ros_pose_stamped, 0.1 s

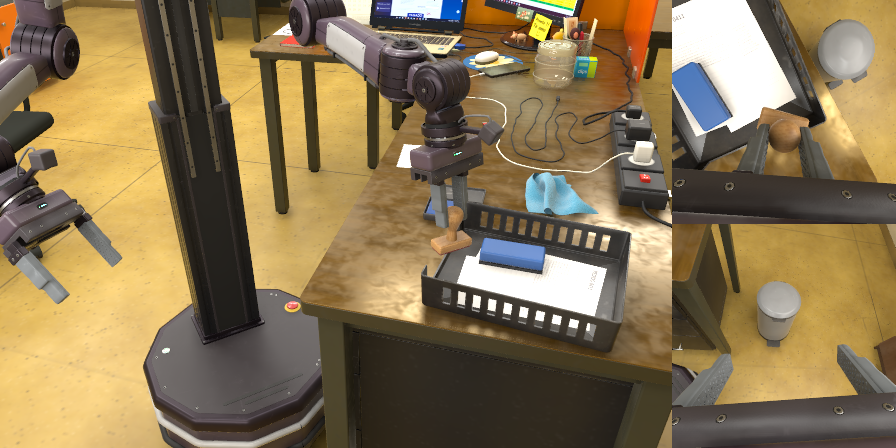R 449 -293 911, 56 41 -72, 74 -64 21, 110. L 555 247 896, 21 1 -98, 16 -99 2, 30. Camera 1209 -262 1403, -76 36 -54, 45 89 -4
right_pose: {position: {x: 0.4485, y: -0.2934, z: 0.9114}, orientation: {x: -0.827, y: -0.420, z: -0.370, w: 0.061}}
right_gripper: {position: 0.1100}
left_pose: {position: {x: 0.5553, y: 0.2473, z: 0.8957}, orientation: {x: 0.991, y: 0.080, z: 0.106, w: 0.001}}
left_gripper: {position: 0.0298}

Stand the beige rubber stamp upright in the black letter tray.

right_pose: {position: {x: 0.4488, y: -0.2934, z: 0.9113}, orientation: {x: -0.826, y: -0.420, z: -0.370, w: 0.062}}
left_pose: {position: {x: 0.5888, y: 0.2847, z: 0.8934}, orientation: {x: 0.988, y: 0.118, z: 0.104, w: -0.003}}
left_gripper: {position: 0.0000}
